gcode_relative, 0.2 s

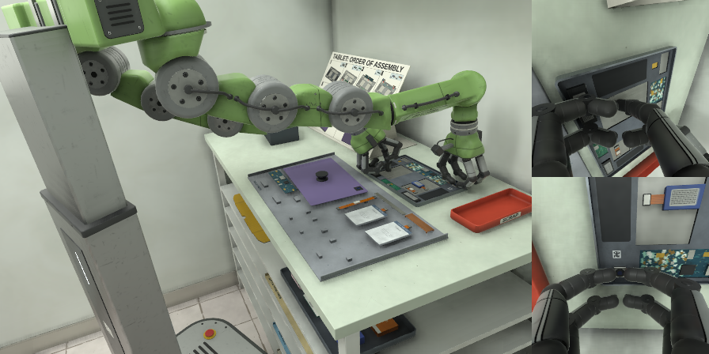R 641 -507 6, 5 -4 -100, 38 92 -2, 8, tips 19 -12 131, 18 12 132, -18 10 131, -18 -10 131. L 605 -312 17, 36 -36 -86, 74 -45 50, 0, tips 0 0 147, 18 -11 108, -18 -11 108, -18 11 109. Base. Camera -306 -848 540, 58 68 -45, 72 -68 -12

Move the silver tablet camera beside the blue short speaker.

T1 G91 G1 X0.0 Y0.0 Z0.0 A0.0 B0.0 C0.0 S8.1
T1 M100 (thumb) -0.2 -1.8 0.1
T1 M100 (index) 0.0 1.8 0.0
T1 M100 (middle) 0.0 -3.2 0.0
T1 M100 (ring) 0.0 3.2 0.0
T2 G91 G1 X0.0 Y0.0 Z0.0 A0.0 B0.0 C0.0 S1.5
